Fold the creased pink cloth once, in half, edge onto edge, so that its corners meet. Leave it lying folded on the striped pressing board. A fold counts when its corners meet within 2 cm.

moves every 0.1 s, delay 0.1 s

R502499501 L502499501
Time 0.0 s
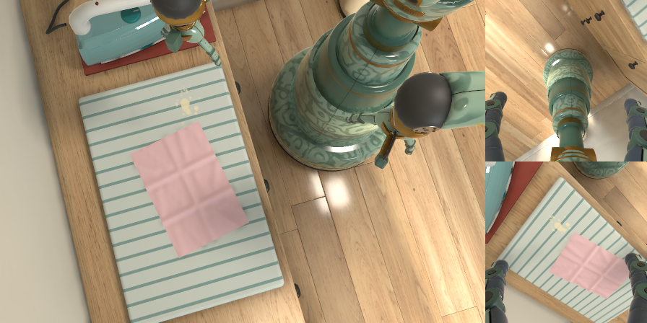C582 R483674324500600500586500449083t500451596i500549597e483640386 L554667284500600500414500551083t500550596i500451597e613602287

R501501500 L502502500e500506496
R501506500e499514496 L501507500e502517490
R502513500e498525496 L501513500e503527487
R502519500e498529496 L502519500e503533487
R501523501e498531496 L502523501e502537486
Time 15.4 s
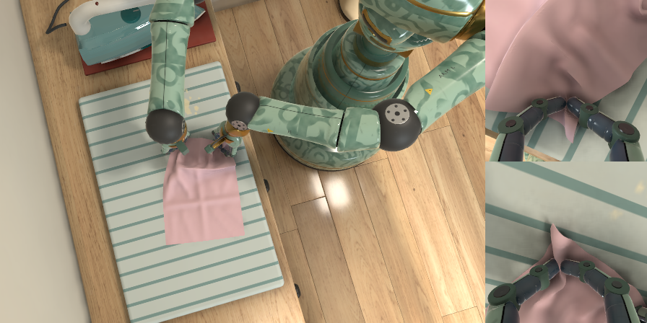C582 R469734296500600500580500560000t500491594i500501593e483676356 L492734293472594480440500580000t500506594i500495594e565682291

R502481504500499500500t500511495i500489494 L503482504501498503500i500514493
R502474505500498501500 L503474507501498503500t500494498i500509496
R501471506500497501500 L503470509502498503500t500497499i500504498e503484499
R501470508500497500500t500511495i500488494 L503469510502498504500i500505498e503481499
R501469509500497500500 L504469513502497505500t500496499
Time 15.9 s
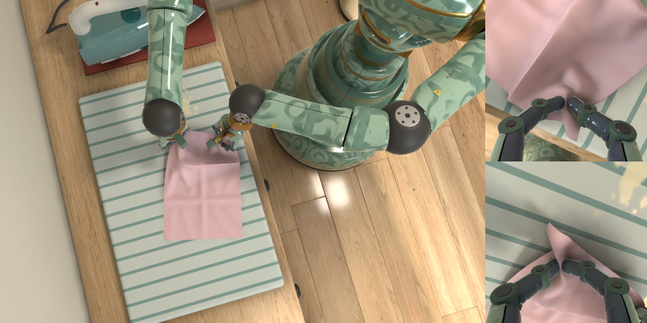C582 R469722298500600500578500562000t500492595i500501593e482671361 L492723296468593482438494578000t500505595i500494595e568674290

R501470510500497500500 L504470514502497505500
R501476510 L503475513502498503500
R501482508500499500500 L503482511502498502500i500506498
R501489504500499500500i500487493 L502490507501499502500
Lt500496498
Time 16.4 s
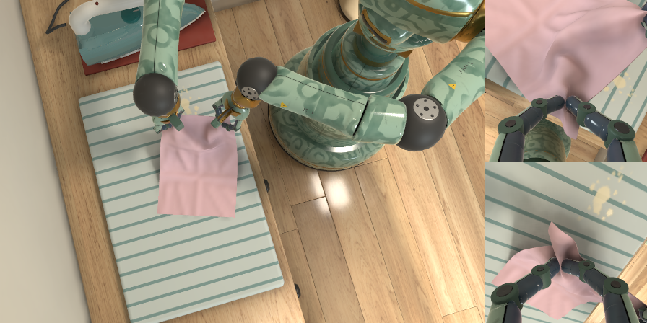C582 R469710303500600500576500565000t500492595i500501594e482667365 L493710302463591483435487575000t500505595i500494595e569668289

Li500507497
R501500501t500512494
hold
hold
hold
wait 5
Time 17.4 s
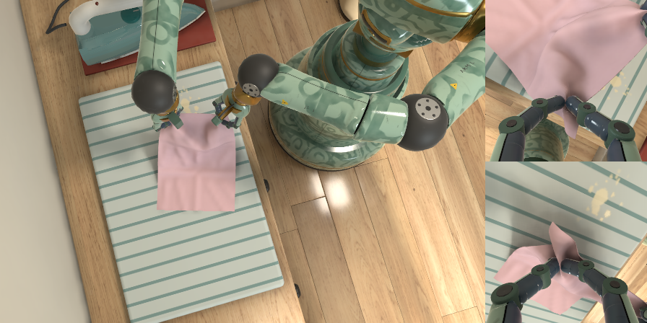C582 R469710303500600500575500566000t500491595i500501594e482668365 L493710302463591483435487575000t500505595i500494595e569668289

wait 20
R502500500 L502501500
R501507495 L501507494
R499514488499500501500e502504485 L499514487499499499500
R498520481498499501500e504504479 L498520478499499498500
R498522475498499502500 L498522472499500498500
R499519470498499502500 L499520468499499498500
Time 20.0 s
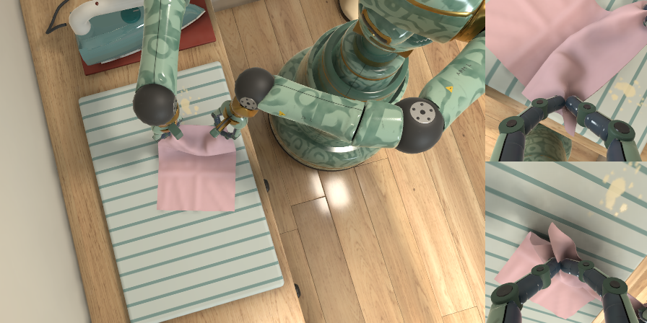C582 R468717296499600498575502566000t500491595i500501594e484670357 L492717295465592482434489575000t500505595i500494595e569674288

R500516469498499502500 L500516467498499498500
R501512471 L501512469
R501508475498500501500 L501508473499500499500
R501505481 L501505480499499499500
R501502487499500501500 L501503487499499499500
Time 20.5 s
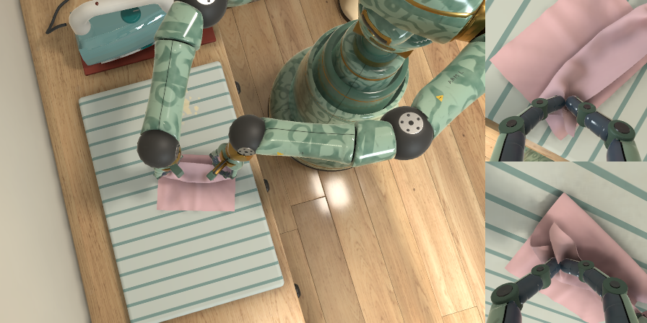C582 R467725280496600495574506567000t500491595i500501594e489675341 L490725278468592480433493574000t500505595i500494595e568680288

R501500494 L502501493
hold
R502499501
hold
hold
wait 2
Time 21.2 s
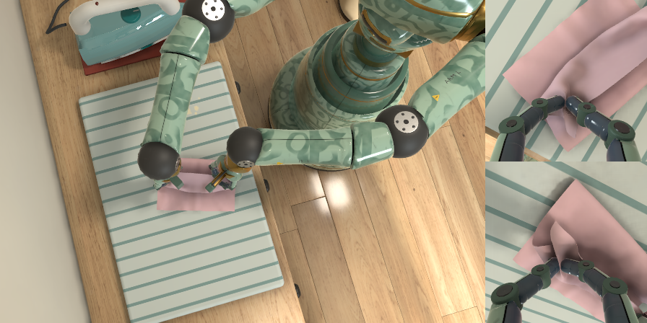C582 R466725277496600495574506567000t500491595i500501594e491676339 L490725275469593479433494574000t500505595i500494595e567681289

L503498502
hold
hold
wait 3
R502496508 L502497508
R502494515499499501500 L502495515
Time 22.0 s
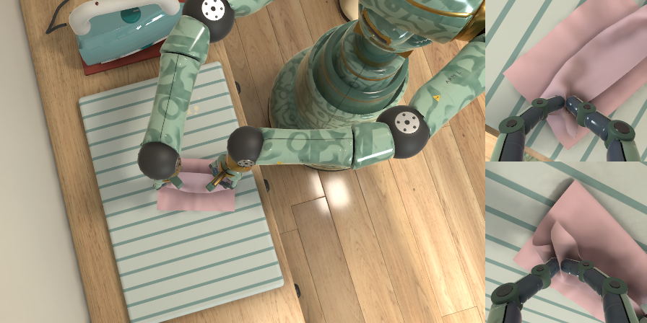C582 R466725278496600495574506567000t500491595i500501594e490675341 L491725277469593479433494574000t500505595i500494595e568680289

R502494520 L502495521499500500500e499491503
R502496522499500501500 L503497524e497492503
R502502522 L503503523499500500500
R503508517498500501500e493500516 L502509518498500500500
R502512503498500502500 L501512504
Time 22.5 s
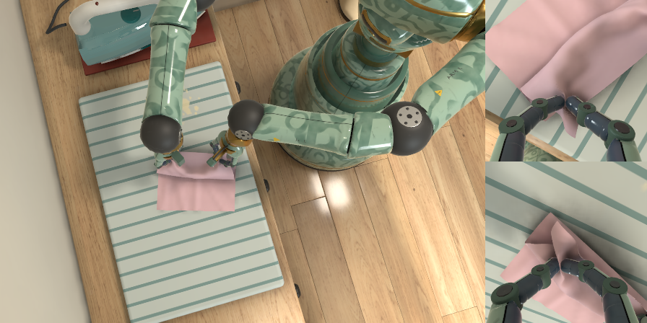C582 R467725289494600492574510567000t500491595i500501594e484673354 L491726288469592477433496574000t500505595i500494595e567677290

R501514490498500502500 L502514490499500500500
R501512481 L502512481499500500500
R502508479499500501500 L501508479
R502504481 L501505481499500500500
R501502485 L502502485
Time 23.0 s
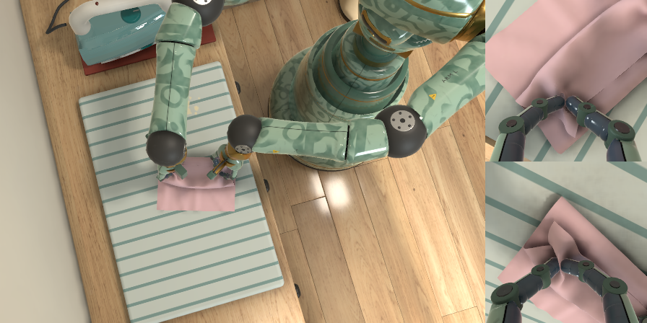C582 R466731280492599490573513567000t500491595i500501594e487677344 L491732279469592475433497574000t500505595i500494595e567682289

R501501489499500500500 L502501489
R502500492 L502500492
L502499497499500500500
R502499500500500501500 L502499500
L502499501
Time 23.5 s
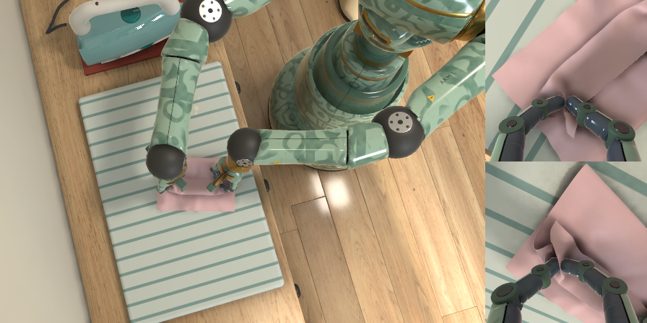C582 R466732276491599489573514567000t500491595i500501594e489678340 L490732275469592474433498574000t500505595i500494595e567683289

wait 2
Rt500506497i500495497 Lt500501500i500501499
Rt500495500i500510502 Lt500511501i500491501
Rt500487501i500521503 Lt500517501i500484501
Rt500485501i500523503 Lt500515501i500484502
Ri500515502 Lt500509500i500489501
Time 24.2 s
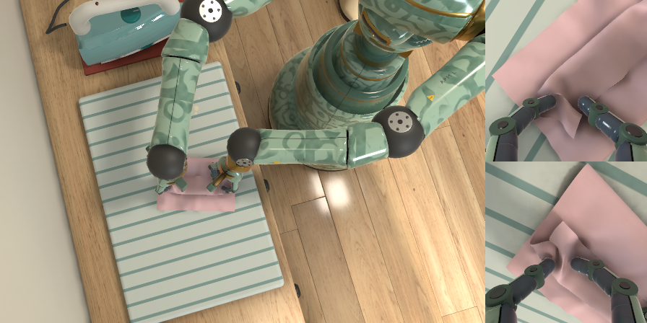C582 R466732276491599489573514567025t500481596i500516597e490678340 L490732275469592474433498574026t500520597i500482597e567683289

Rt500496500i500507500 Li500495500
Ri500502500
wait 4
R502497501 L502498501
R501490502 L502490501
R501482503 L503481503
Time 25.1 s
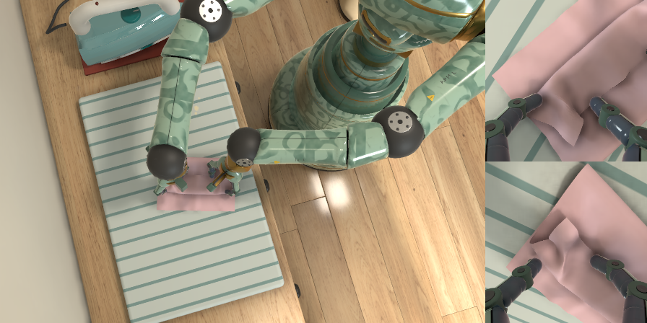C582 R466731276491599490573514567036t500477596i500523597e489678341 L490732275469592474433498574035t500523596i500477597e567683289

R500474507 L504475507
R499471512 L506472511
R498475515e496486511 L507476514e504483498
R498483514 L506483514
R499491509 L504491508
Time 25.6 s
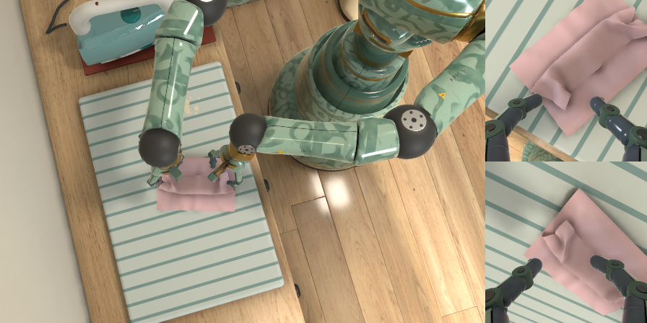C582 R465718281491599489573514567036t500477596i500523597e487671347 L492719280469591474433498574035t500523596i500477597e569674288

L503497502
hold
hold
R502503500498507498500t500506500i500494500 L502503499500501501500t500494500i500506500
R502508499497513496500i500494499 L502508498
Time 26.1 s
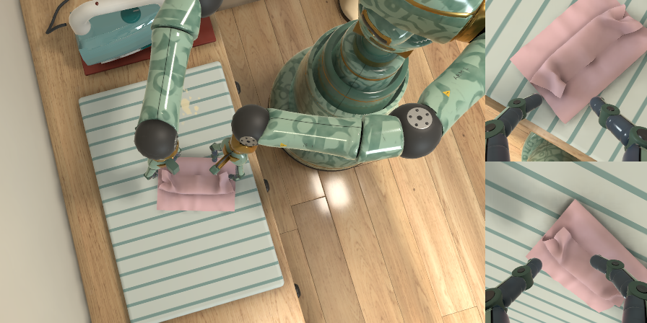C582 R465718282491599489574514565035t500477596i500523597e487671348 L493718281469591474433498574035t500523596i500477597e570674287

R502510498496515496500t500512497i500482495 L502510497499501500500t500488497i500517495
R502510499496515496500t500505500i500495500 L502510497t500495500i500505500
R502510499496515496500t500504501i500497501 L502509498499501500500t500496501i500503501
R502510499496515496500t500500501i500501501 L503509498499501501500t500498500i500503500
R501509500496515496500t500511496i500484493 L503509498499501501500t500486494i500521490
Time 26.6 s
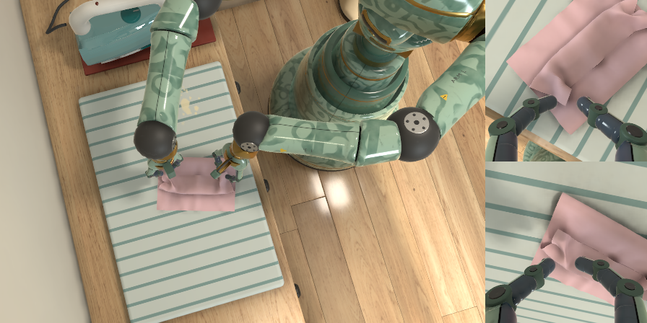C582 R465724281495599484591511540015t500487596i500513596e486675349 L493724279468591473434499575015t500513596i500488596e570677286

R501509500496515496500t500501500i500499500 L502509499t500494498i500508497
R502509500497515496500t500509497i500489496e500505498 L502509499499501500500t500503502i500495503
R502509500497515496500t500496502i500507503e501502499 L502509499
R502508500496515496500 L502509499499501501500
R501508500496514496500 L501509500499502501500i500497501
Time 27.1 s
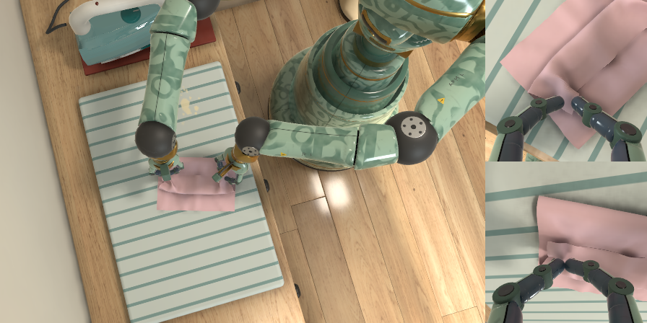C582 R465729280497597478599505512003t500492595i500506595e485676350 L493729278467590473435499576009t500511596i500491597e570680286

R501507500497512497500 L502507500
R502506500497510497500 L502505500
R502504500498507498500 L502503500
R501501500499504499500 L502502500499500500500
R501500497498503500500 L502501496499500501500
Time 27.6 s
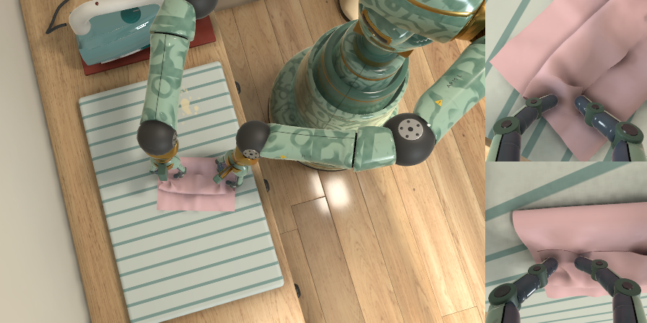C582 R465733280498596473600500493012t500489596i500511596e484678351 L493733277466590473437500577012t500512597i500489597e570682286

R502500493497502500500 L502500492499500501500
R502499489496501501500 L502499488499500502500
R501499486495501501500 L502499485498500503500i500499500
R501499485495502500500 L502499484498500502500
R501499485495502500500 L502499484498500502500
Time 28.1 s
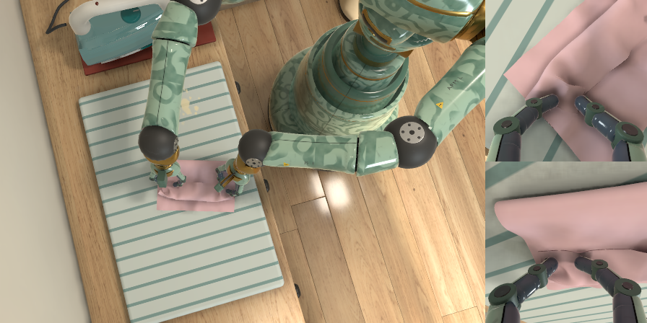C582 R464733274496594466599500489012t500489596i500511596e486680347 L493734271463588470437500577011t500512597i500490597e571683284

R501499485495501501500 L502500485498500503500
R501499485494501501500 L502500484498500503500
R501500485494502501500 L502500484498500502500
R501499486495502501500 L503500485498500502500
R502499488496501501500 L502499487498500502500
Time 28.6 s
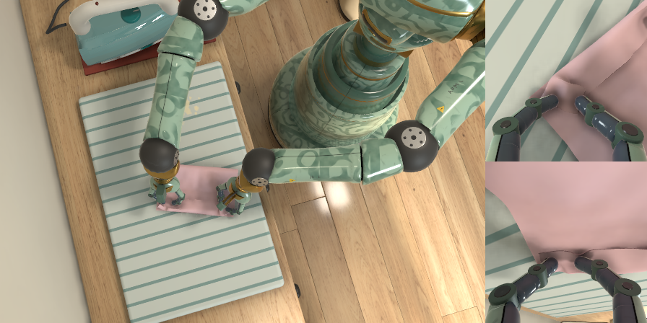C582 R463733264494590457599500486012t500489596i500511596e489683341 L493734262460585467437500577011t500512597i500489596e573685283

R502500491497501500500 L502499490498500502500
R501499496498501500500 L502500496
Rt500499500
R502499501 L502499501
hold
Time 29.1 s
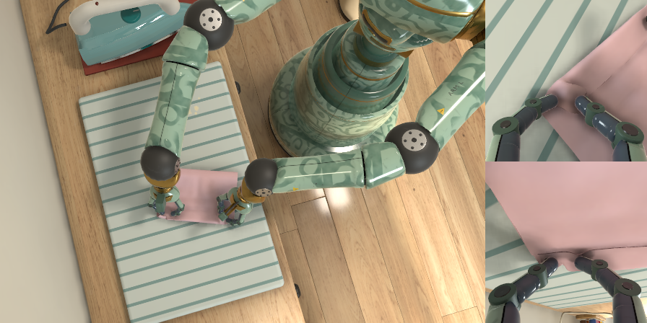C582 R463734261493588454599500485012t500488596i500511596e490684339 L493734258458584466437500577012t500512597i500489597e573686283

hold
hold
R502492502t500495500i500505500 L502493501t500505499i500495500e498495501
R501484503e500492500 L503485503t500506499
R500477509e496487506 L504477509t500504500
R499473515e493485514 L506473514
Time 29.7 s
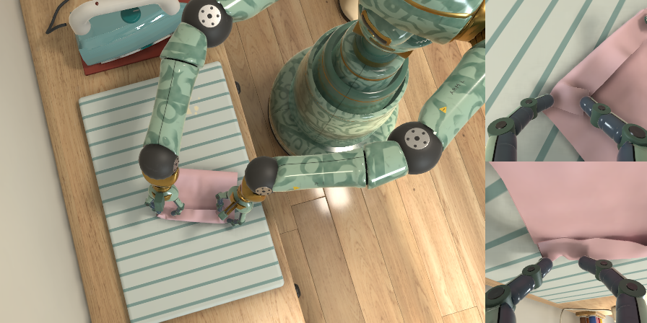C582 R463728262493588454599500484021t500484596i500515596e489680341 L493728260458584466437500577021t500517596i500485597e574681282

R498475520e491486518 L507475519
R498478523 L507479522
R498483521 L507483521
R498488517 L506488517
R500493510 L504494509
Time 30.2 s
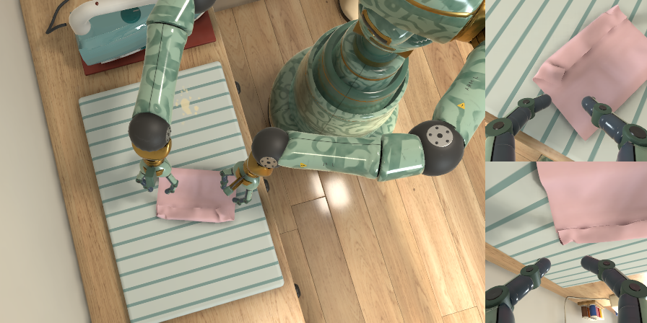C582 R461718273493588454599500485022t500483596i500516596e484674353 L496718270458584466437500577022t500517596i500484597e577673280

L502497503
hold
hold
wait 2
R502501498499508500500t500504500i500496500 L500502499500504499500t500495500i500504500
R503503496499515499500 L498504497499507499500
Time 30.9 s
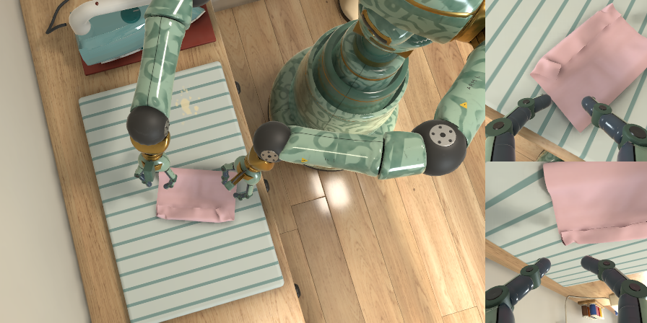C582 R461718273491588454598500480021t500484596i500515596e484674354 L496718270457584467439500579020t500516596i500485597e577673280

R504504495499517499500t500504500 L497504496499508499500t500497499i500505499
R504504495499518500500t500506498i500491497 L498504496499508498500t500488495i500518492
R504505496499518500500t500501500i500499500 L498505496499508498500t500495498i500507497
R504505496499518499500t500508497i500488495e506497487 L498505496499508499500t500489496i500515493
R503505496499518499500t500499501i500501501e507497487 L499505497500508499500t500506503i500492504
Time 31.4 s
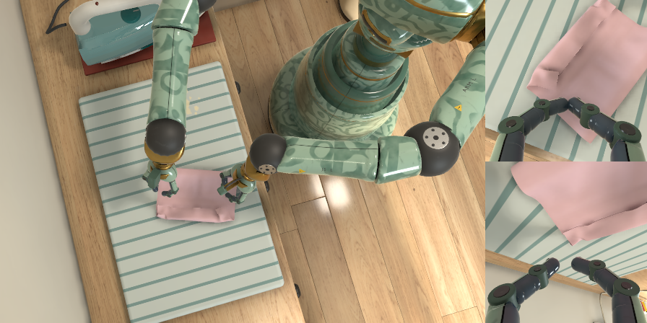C582 R462721270477588458585498448007t500491595i500508595e486672350 L494721268455585472451504587000t500506594i500497593e576676280

R503505496499518499500t500498501i500504502e507499486 L500505497500508499500t500506503i500491504
R503505496499518499500 L500506497499508499500
R503506497499518499500t500498501 L500506497499507498500
R503506497499518499500 L500506498499508498500
R502506497499518499500 L500506498499508499500
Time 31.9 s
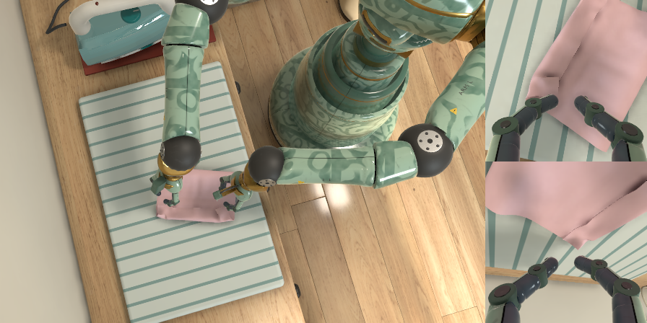C582 R462724268465587466563495422012t500488596i500511597e489671343 L493725266454586478466506594012t500512596i500489596e575680281

R502506498499517499500 L501506498499507499500
R502506498499517499500 L501506498499508499500
R503507498499518499500 L502507498499508499500
R503507499499518500500 L502507499500508498500
R502507499499518500500 L502507499500508498500
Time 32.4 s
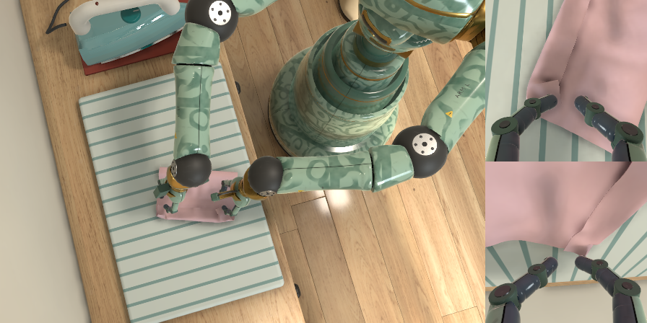C582 R463729266457587478533492406012t500488597i500512597e493674336 L492729264453587484480508598012t500512596i500489596e575684281

R501507499499517499500 L502507500499507499500
R502506500499514499500 L502506500499506499500
R502505500499511500500 L501505500499505499500
R502505501500506500500 L501505501
R502505501500502500500 L502505501500501500500
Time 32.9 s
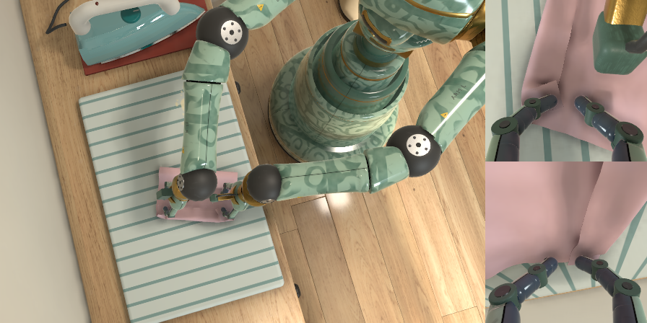C582 R462733266454588487509491401012t500488597i500512597e496678331 L492733264454588487490510599012t500512596i500489596e574687282

R502503501 L502503501
R501500501500500500500
hold
hold
R502500502501500500500t500493500i500506500 L503501501501500500500t500508500i500494500
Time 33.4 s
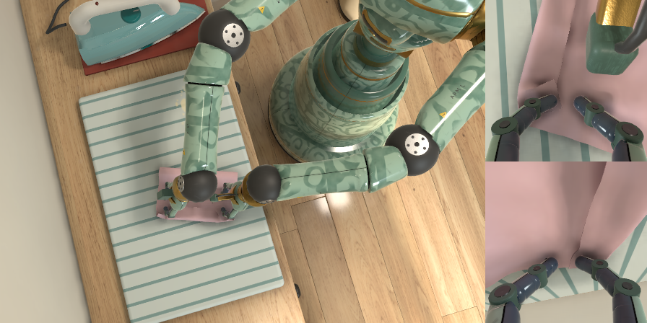C582 R462733266454588488509491401012t500489596i500512597e497678331 L492734264454588488491509599011t500511596i500489596e574688282

R502500502502500500500t500482500i500514500 L503500502502500500500t500521499i500483500
R502500502t500479499 L503500503502500500500t500524499
R502500503501500500500t500481499 L502500504502500500500t500522499
R501500504502500500500t500485499 L502500504t500515499
R501500504 L502500504501500500500
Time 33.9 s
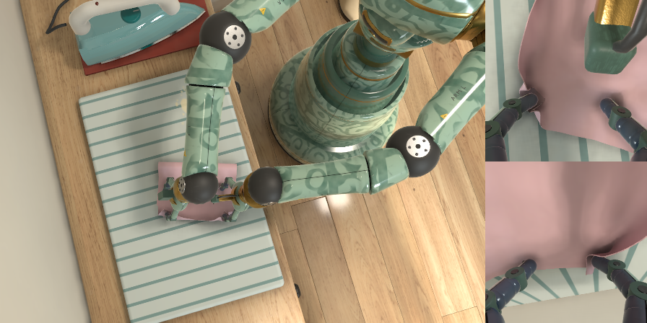C582 R463734266454588491509494401045t500469595i500525597e497678330 L492734265454588491491506599051t500535595i500473597e574688282

R502499503t500495500 L502500504t500505500
R502499503501500501500t500506501i500491499 L502499504501500500500t500493502i500508500
R502499503t500519499i500478494 L503499503t500483501i500517497
R502499503t500528495i500468486 L503500503t500477498i500526492
R501499503t500525494i500474488 L502500502500500500500t500479497i500521493
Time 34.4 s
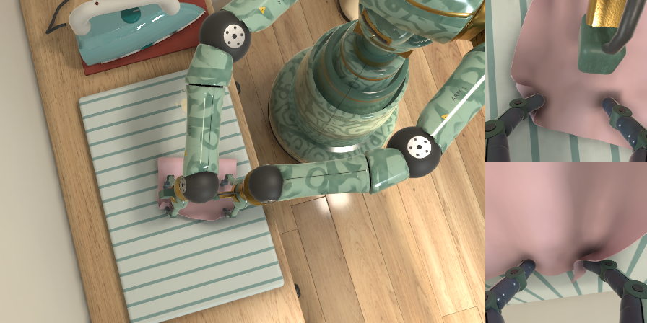C582 R463734267453588492509495400013t500482594i500506592e497678331 L493734267454588492491504600026t500524596i500487594e575688281

R501499502501500500500t500513497i500489496 L502500501i500511497
Rt500504500i500499503 L502499502t500494500i500502502
Rt500502501i500501504 Lt500498501i500498504
R502498502t500501501i500502504 Lt500500502i500497504
Ri500503503
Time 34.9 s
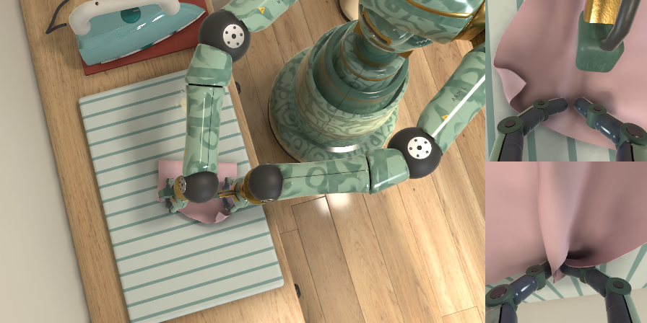C582 R463734268453588493509496400002t500489595i500502593e497678331 L493734267454588492491504600005t500511595i500495594e575688281

hold
Rt500500501
Rt500499501i500502501 Li500499501
Ri500502502
Re499510501 L502499501t500501501
Re497515502 Le498498502
Re498517501
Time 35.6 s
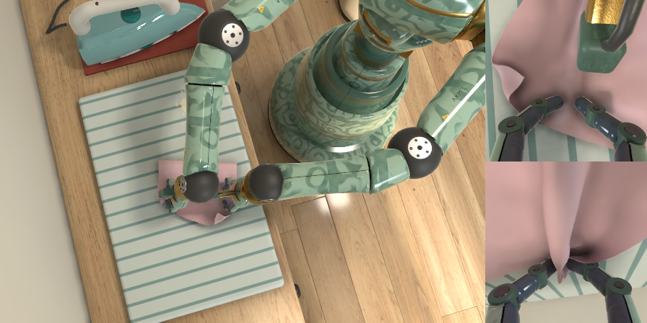C582 R463734268453588493509496400005t500489596i500505596e495681332 L493734267454588492491504600007t500511596i500493596e575687281

Re499516501
Re500516500
Re501516500
R501500502501500500500t500498501i500503501 L502500501499500500500t500503501i500497501
R502500503504500501500t500490502i500513502e506509493 L503500502496499500500t500514503i500484503
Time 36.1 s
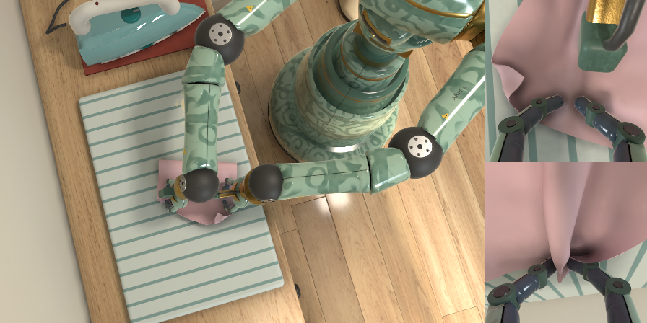C582 R463734268454588493509497400005t500489596i500505596e494688333 L493734267454588492491504600007t500511596i500493596e575687281

R502500502505499501500t500481501i500524501 L503500502t500526502i500471502
R502501501t500480500i500526500 L503501501500500501500t500529500i500469499
R502501500t500482499i500524499 L502502500502501500500t500529498
R501501499t500488498i500521498 Lt500525496i500489498
Rt500497500i500518498 L501502501501500500500t500519495
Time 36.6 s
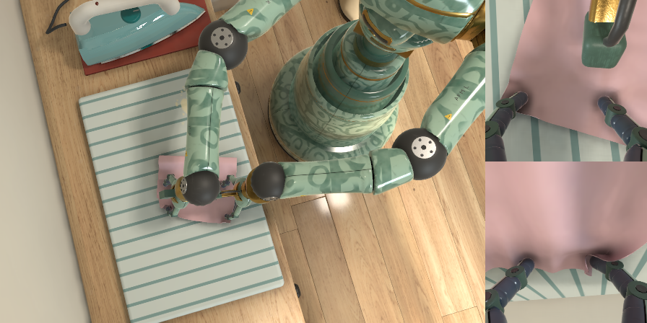C582 R463734268453588497509501400051t500466597i500528597e496689331 L493733266453588491491506599064t500537597i500461597e575686281

R502500500t500501500i500514498 L501501500501500500500t500514495
R502500500 L502500499501500500500t500507497
R502499499t500503500i500502499 L502499499501500500500t500502499
R502499499499500500500i500493501 L502499499t500492503
Rt500504501i500491502 L502499499t500490504
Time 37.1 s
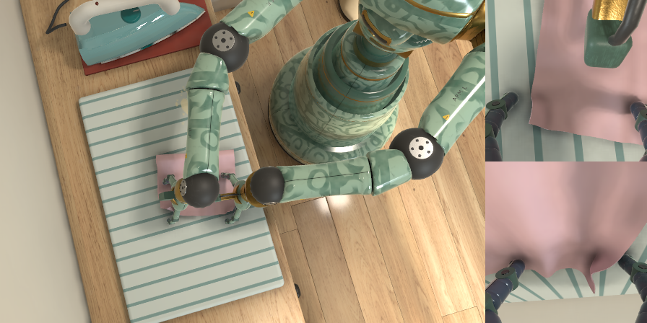C582 R463734267453588497510501400067t500464596i500542595e497689330 L493734265454588493491504600082t500552592i500459597e575687281

R502499500 L502499499501500501500t500491503
L502499498t500493502
R502500499t500504500
Ri500498501 L502500499t500495501
R502500500i500499500 L502500498500500500500
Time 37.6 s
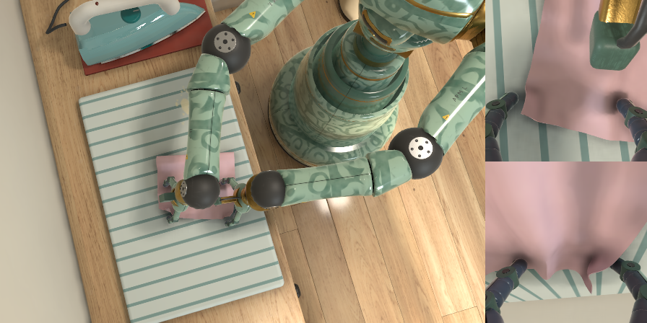C582 R463734266453588496510501400057t500466597i500534597e497689330 L493734264453588494491502600073t500543596i500459597e575688281

R502500500i500499500 L502500498t500495501
R501500500 L502500499500500500500
R501500500 L502500498
L502500498500500500500
R502500501 L502500499
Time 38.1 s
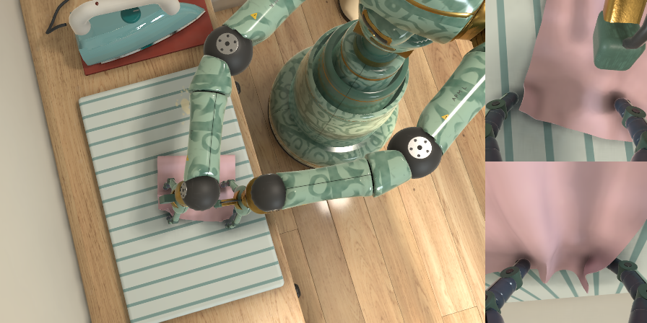C582 R463734266453588496510501400054t500468596i500532596e498689329 L493734263453588494491502600072t500542596i500459597e575688281

Rt500501500i500502501 L502500499500500500500
Rt500500499
Lt500495502
Rt500499500i500503500 L502499501
Lt500495501
Rt500499501
